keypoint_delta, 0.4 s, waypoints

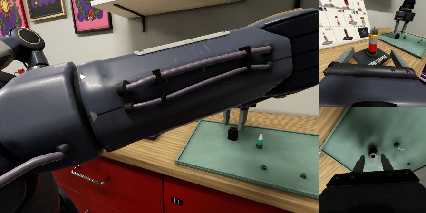R 248 225 519, -1 100 0, 48 0 -88, 48. L -114 225 584, 92 9 39, 39 0 -92, 110. Base. Camera 288, -1 29 96, 100 3 0

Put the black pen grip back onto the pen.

R502539499501501500501501500 L500500500500500500500500500 B500500500
